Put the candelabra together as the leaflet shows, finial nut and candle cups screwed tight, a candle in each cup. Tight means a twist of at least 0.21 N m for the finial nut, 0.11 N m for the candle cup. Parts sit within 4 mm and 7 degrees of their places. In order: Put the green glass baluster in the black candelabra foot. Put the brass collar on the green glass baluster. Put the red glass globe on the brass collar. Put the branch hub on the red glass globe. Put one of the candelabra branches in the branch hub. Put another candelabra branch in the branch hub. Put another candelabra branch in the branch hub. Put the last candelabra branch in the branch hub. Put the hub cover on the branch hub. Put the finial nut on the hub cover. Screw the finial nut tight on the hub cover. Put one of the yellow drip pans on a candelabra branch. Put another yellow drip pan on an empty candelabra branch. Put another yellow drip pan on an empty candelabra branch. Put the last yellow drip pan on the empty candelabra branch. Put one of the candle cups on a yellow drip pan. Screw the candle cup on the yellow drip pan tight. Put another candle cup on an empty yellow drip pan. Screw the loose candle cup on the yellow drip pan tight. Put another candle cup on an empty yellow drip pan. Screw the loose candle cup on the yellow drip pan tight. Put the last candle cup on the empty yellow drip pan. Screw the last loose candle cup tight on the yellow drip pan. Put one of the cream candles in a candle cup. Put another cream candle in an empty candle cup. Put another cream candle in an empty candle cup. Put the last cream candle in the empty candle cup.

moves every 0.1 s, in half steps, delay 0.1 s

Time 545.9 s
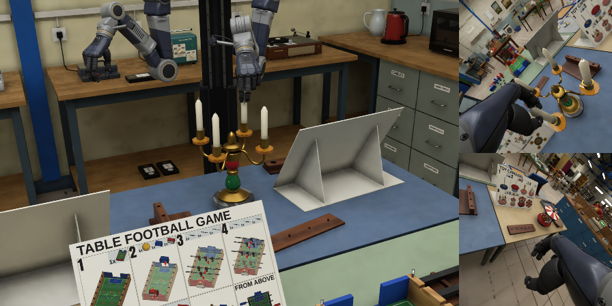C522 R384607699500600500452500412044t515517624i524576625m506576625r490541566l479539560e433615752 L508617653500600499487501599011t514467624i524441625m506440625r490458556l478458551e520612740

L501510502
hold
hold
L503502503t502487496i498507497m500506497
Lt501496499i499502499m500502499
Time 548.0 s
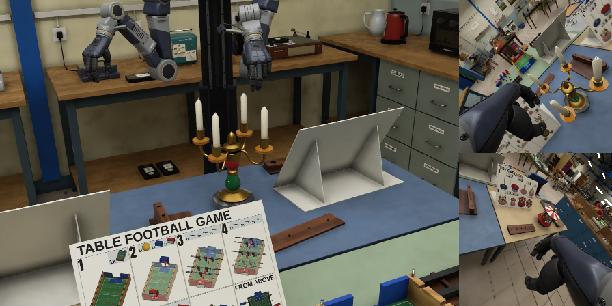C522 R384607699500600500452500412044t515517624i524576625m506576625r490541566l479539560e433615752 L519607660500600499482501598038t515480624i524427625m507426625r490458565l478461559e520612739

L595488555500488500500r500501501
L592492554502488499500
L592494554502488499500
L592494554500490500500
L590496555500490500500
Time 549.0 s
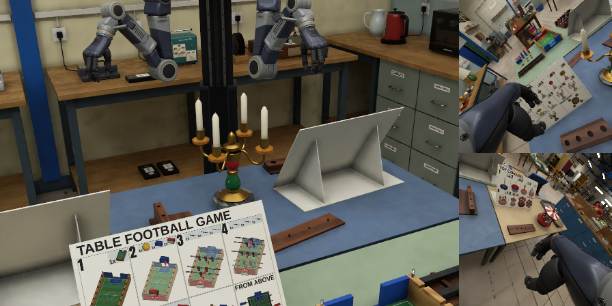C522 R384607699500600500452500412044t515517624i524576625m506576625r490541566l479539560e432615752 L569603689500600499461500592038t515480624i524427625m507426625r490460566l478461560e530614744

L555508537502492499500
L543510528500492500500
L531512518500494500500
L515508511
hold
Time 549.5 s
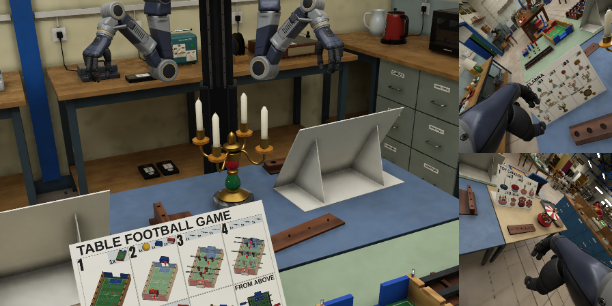C522 R384607699500600500452500412044t515517624i524576625m506576625r490541566l479539560e433615752 L583606697500600500454500589038t515480624i524427625m507426625r490460566l478461560e531614741

hold
hold
L501500502
hold
hold
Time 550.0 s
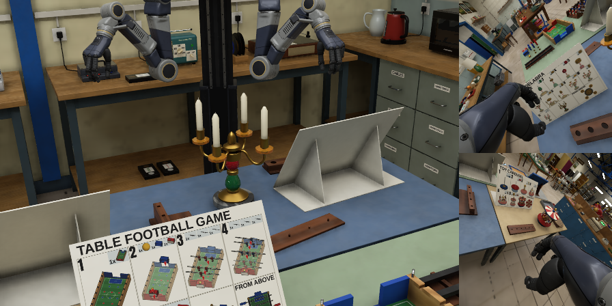C522 R384607699500600500452500412044t515517624i524576625m506576625r490541566l479539560e433615752 L584606698500600500454500589038t515480624i524427625m507426625r490460566l478461560e531614742

hold
hold
hold
hold
hold
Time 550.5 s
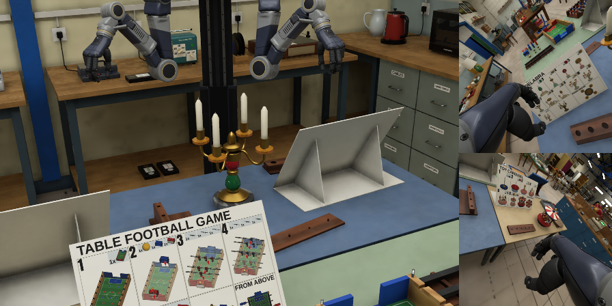C522 R384607699500600500452500412044t515517624i524576625m506576625r490541566l479539560e433615752 L584606698500600500454500589038t515480624i524427625m507426625r490460566l478461560e531614742

done
